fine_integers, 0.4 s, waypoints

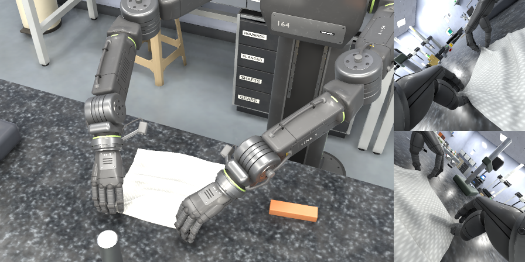R 726 -251 17, 22 12 -97, 85 46 25, 18, tips 13 25 104, 18 56 106, 3 56 106, -12 57 104, -25 60 93. L 722 -85 17, 19 -17 -97, -74 62 -26, 19, tips 12 -24 105, 18 -56 106, 3 -57 107, -12 -58 104, -25 -60 93. Camera 1239 143 836, -66 -27 -70, -38 93 0
72633,-25088,1652,15386,25687,3267,1827,1264,2532,10433,1796,5637,10610,267,5601,10596,-1192,5692,10359,-2524,6033,9348,72236,-8548,1741,-12685,27343,-3576,1927,1239,-2440,10468,1755,-5553,10612,313,-5701,10652,-1219,-5832,10425,-2524,-5973,9349

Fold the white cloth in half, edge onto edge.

72680,-26165,2362,15532,25927,2670,4714,1270,764,10345,1796,6737,10510,347,6764,10450,-1110,6679,10243,-2359,6802,9229,71988,-7635,2287,-12930,27550,-2992,4532,1254,-950,10437,1755,-6753,10512,313,-6701,10552,-1019,-6632,10225,-2317,-6922,9144
